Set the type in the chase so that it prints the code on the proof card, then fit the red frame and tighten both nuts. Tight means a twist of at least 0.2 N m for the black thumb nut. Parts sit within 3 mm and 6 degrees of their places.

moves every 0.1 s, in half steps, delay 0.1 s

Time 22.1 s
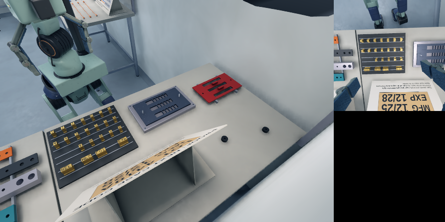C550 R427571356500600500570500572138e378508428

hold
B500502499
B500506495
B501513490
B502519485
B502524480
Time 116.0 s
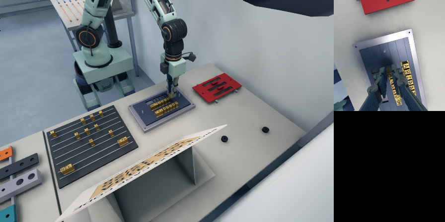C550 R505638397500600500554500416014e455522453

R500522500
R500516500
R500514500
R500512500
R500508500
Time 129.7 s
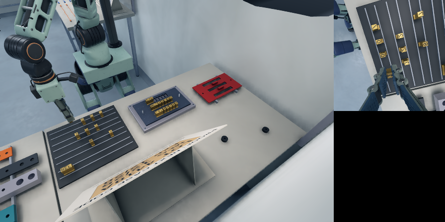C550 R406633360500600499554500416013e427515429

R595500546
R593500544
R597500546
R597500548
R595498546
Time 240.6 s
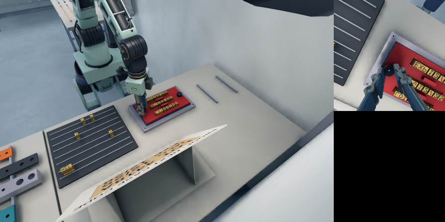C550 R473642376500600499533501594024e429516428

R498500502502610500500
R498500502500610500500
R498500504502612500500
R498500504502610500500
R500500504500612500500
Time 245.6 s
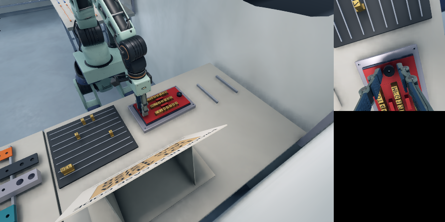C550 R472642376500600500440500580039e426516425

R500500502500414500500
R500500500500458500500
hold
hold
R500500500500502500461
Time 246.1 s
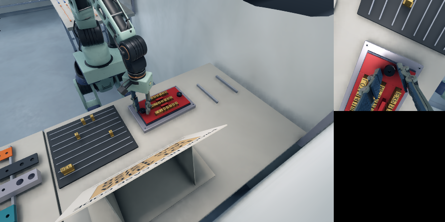C550 R472642376500600500405500531039e424516424

hold
hold
hold
hold
hold
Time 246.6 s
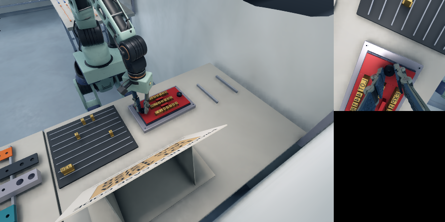C550 R472642376500600500405500532025e424516424

R500500500500524500500
R500500500500568500500
R500500500500600500500
R500500500500610500500
R500500500500610500500
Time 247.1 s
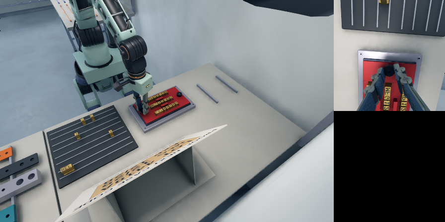C550 R472642376500600500421500562024e426516425

R498500500500610500500
R498500500500612500500
R498500502500612500500
R498500502500612500500
R498500502500610500500
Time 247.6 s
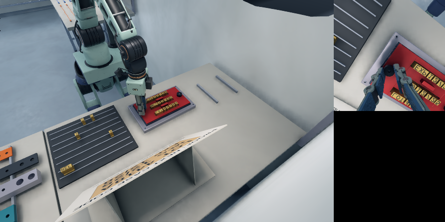C550 R473642376500600500524500597024e430516428

R498500502500610500500
R498500502500610500500
R498500502500612500500
R498500504500612500500
R498500504500610500500
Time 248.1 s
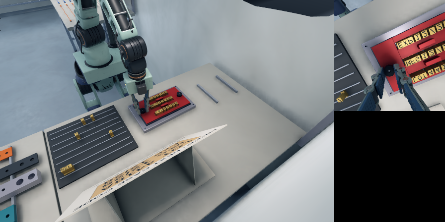C550 R472642376500600500596500528024e433516431

R500500504500612498500
R500500504500610498500
R500500504500610498500
R500500502500612498500
R500500502500610498500
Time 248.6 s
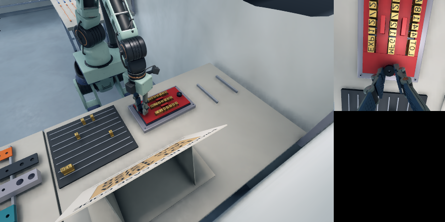C550 R472642376500600500573500432024e437516434

R502500502500608498500
R502500502500608498500
R502500502500610498500
R502500500500612500500
R502500500500612500500
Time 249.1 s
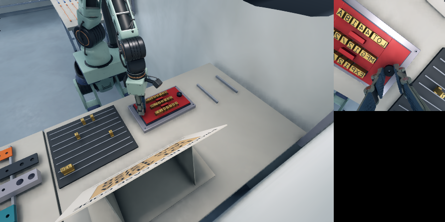C550 R472642376500600500479500402024e442517437

R502500500500610500500e529508520
R500500500500584500500
R500500498498542500500
hold
R500500498
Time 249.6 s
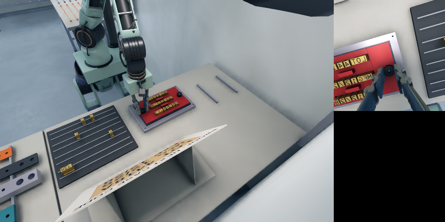C550 R472642377500600500414500448024e447519441

Re504502504
hold
hold
hold
R500500498500500500515
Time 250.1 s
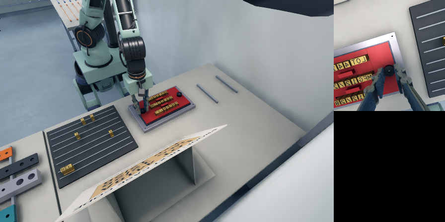C550 R472642377500600500414500449024e448519442

hold
hold
hold
R500500502500474500500
R500500500500430500500
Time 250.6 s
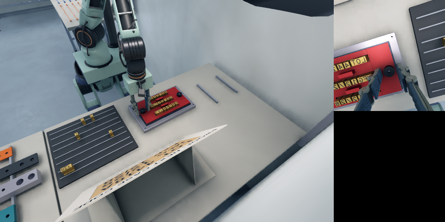C550 R472642376500600500414500449039e448519441

R500500500500400500500
R500500500500392500500
R500500500500390500500
R500500500500388500500
R500500500500390500500
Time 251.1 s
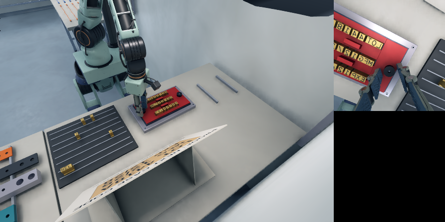C550 R472643376500600500483500401039e442517438

R500500502500390500500
R500500500500390500500
R500500500500388500500
R500500500500390500500
R500500500500390502500
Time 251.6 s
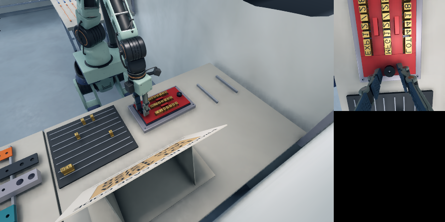C550 R472643376500600500577500436039e437516434

R500500500500390502500
R500500500500390500500
R500500500500388500500
R500500500500390500500
R502500500500392500500
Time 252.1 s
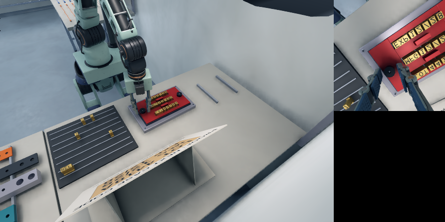C550 R472642376500600500594500534039e433516431

R500500500500390500500
R500500500500390500500
R500500500500388502500
R500500500500390502500
R500500500500390500500
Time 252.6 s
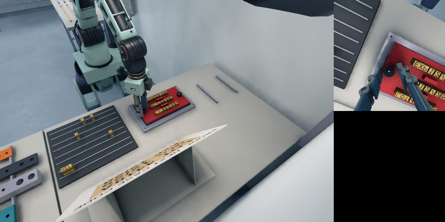C550 R472642376500600500518500598039e429516428

R500500500500390500500
R500500500500390500500
R500500500500390500500e492500493
R500500500500388500500
R500500502500414500500
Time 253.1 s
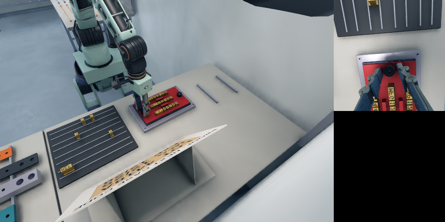C550 R472642376500600500425500566039e426516425

R500500500500458500500
hold
hold
R500500500500500500461
hold
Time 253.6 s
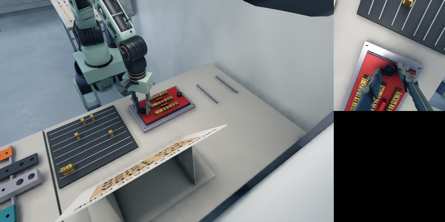C550 R472642376500600500405500532039e425516424

hold
hold
hold
hold
R500500500500526500500
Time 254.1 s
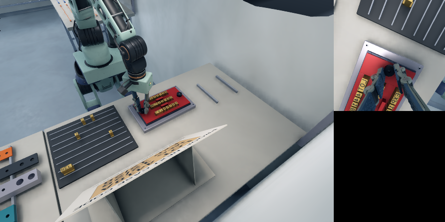C550 R472642376500600500405500532024e425516424

R500500500500570500500
R500500500500600500500
R500500500500608500500
R500500500500612500500
R498500500500612500500
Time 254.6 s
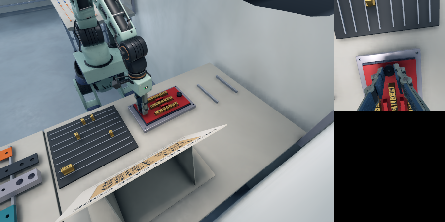C550 R472642376500600500444500583024e427516426

R498500500500610500500
R498500500500610500500
R498500502500610500500
R498500502500612500500
R498500502500610500500
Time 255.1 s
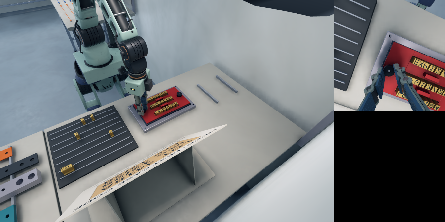C550 R473643376500600500533500594024e431516429

R498500502500610500500
R498500504500612500500
R498500504500612498500
R498500504500610498500
R500500504500610500500
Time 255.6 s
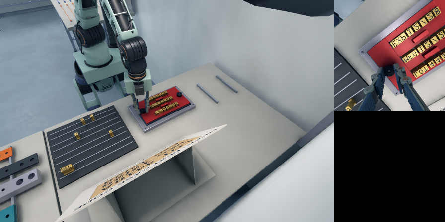C550 R472643376500600500598500518024e434516432

R500500504502610500500
R500500504502612498500
R500500504500612498500
R500500502500610500500
R502500502500612500500
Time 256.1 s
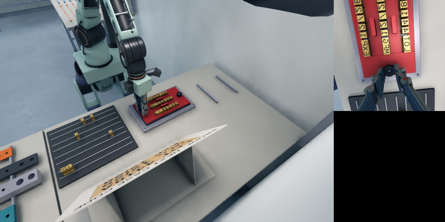C550 R472643376500600500558500418024e438516435

R502500502500612498500
R502500502500610498500
R502500500500612500500
R502500500500610500500
R502500500500610500500e531510522
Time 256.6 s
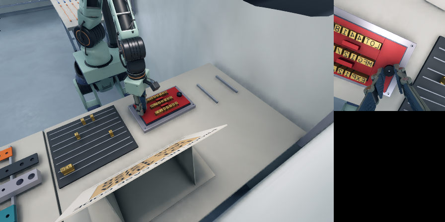C550 R472643376500600500458500409024e444518438

R500500500500584500500
R500500498498542500500e519508515
hold
R500500498
R500500498500500500500
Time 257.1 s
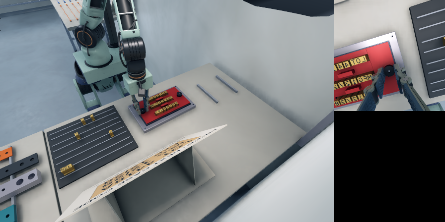C550 R472643377500600500414500449024e449520442

hold
hold
R500500498500500500515
hold
hold
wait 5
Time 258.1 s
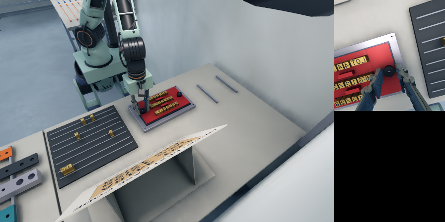C550 R472643376500600500414500449032e449520442

R500500502500474500500
R500500502500430500500
R500500500500400500500
R500500500500390500500
R500500500500388500500
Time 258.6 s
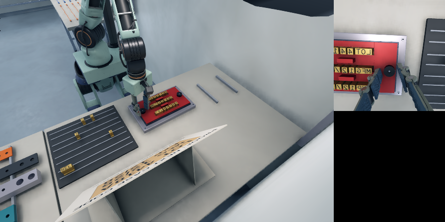C550 R472643376500600500444500417039e446519440

R500500500500390500500
R500500500500390500500
R500500500500388500500
R500500500500388500500
R500500500500390500500
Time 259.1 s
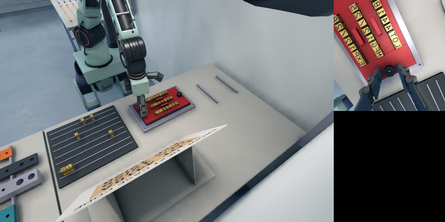C550 R472643376500600500544500410039e440517436

R500500500500390500500
R500500500500388500500
R500500500500390502500
R500500500500390502500
R502500500500390500500
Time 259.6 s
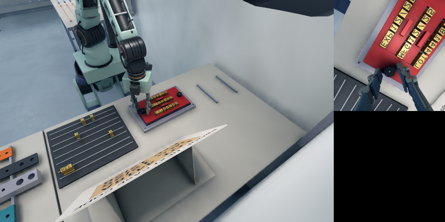C550 R472643376500600500600500493039e435516432

R500500500500390500500
R500500500500390500500
R500500500500392500500
R500500500500392500500
R500500502500388502500
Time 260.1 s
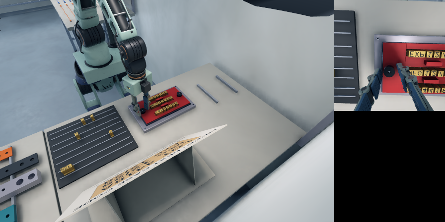C550 R472643376500600500557500582039e431516429

R500500500500390502500
R500500500500388500500
R500500500500390500500
R500500500500390500500
R500500500500390500500
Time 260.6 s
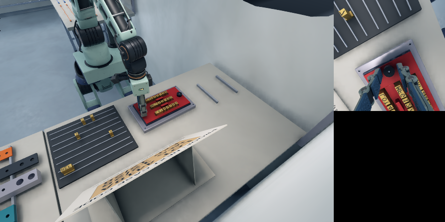C550 R472643376500600500458500591039e428516426

R500500500500390500500e492500493
R500500500500414500500
R502500500500458500500
R500500500
hold
